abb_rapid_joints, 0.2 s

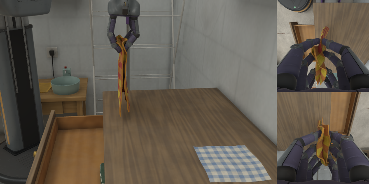R joints 87 11 -77 36 -102 98 -21, 780 -76 1068, -5 -2 -100, -71 -70 5, 1, tips 22 -9 176, 22 12 177, -22 8 177, -22 -11 176. L joints 81 20 -75 61 -100 94 85, 707 5 1053, 0 -8 -100, 71 70 -5, 0, tips 22 4 176, 22 -16 177, -22 -12 176, -22 7 175. Torso joints 704. Camera 1467 -866 1314, -57 73 -38, 79 62 1
T_ROB_R: MoveAbsJ [87.0,11.4,-77.0,35.6,-101.7,97.8,-21.3], vmax, fine, tool0;
T_ROB_R: g_MoveTo 0.9;
T_ROB_R: Set_thumb [22.0,-8.6,176.4];
T_ROB_R: Set_index [22.1,11.5,177.3];
T_ROB_R: Set_middle [-22.1,8.0,176.8];
T_ROB_R: Set_ring [-22.1,-11.4,175.8];
T_ROB_L: MoveAbsJ [81.3,19.7,-74.9,61.5,-99.7,94.0,84.8], vmax, fine, tool0;
T_ROB_L: g_MoveTo 0.4;
T_ROB_L: Set_thumb [21.8,3.6,175.6];
T_ROB_L: Set_index [22.1,-16.0,176.9];
T_ROB_L: Set_middle [-22.1,-11.6,176.3];
T_ROB_L: Set_ring [-22.1,7.3,175.3];
Set_torso [704.3];

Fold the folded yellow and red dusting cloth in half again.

T_ROB_R: MoveAbsJ [87.6,12.3,-79.3,36.4,-102.3,104.4,-21.4], vmax, fine, tool0;
T_ROB_R: g_MoveTo 0.0;
T_ROB_R: Set_thumb [22.1,27.2,153.2];
T_ROB_R: Set_index [22.1,-39.6,140.7];
T_ROB_R: Set_middle [-22.1,-40.6,140.4];
T_ROB_R: Set_ring [-22.1,36.5,142.7];
T_ROB_L: MoveAbsJ [78.8,18.8,-72.5,61.2,-94.9,94.7,85.2], vmax, fine, tool0;
T_ROB_L: g_MoveTo 0.0;
T_ROB_L: Set_thumb [22.0,-30.2,152.8];
T_ROB_L: Set_index [22.1,34.3,142.9];
T_ROB_L: Set_middle [-22.1,37.4,141.9];
T_ROB_L: Set_ring [-22.1,-38.2,141.6];
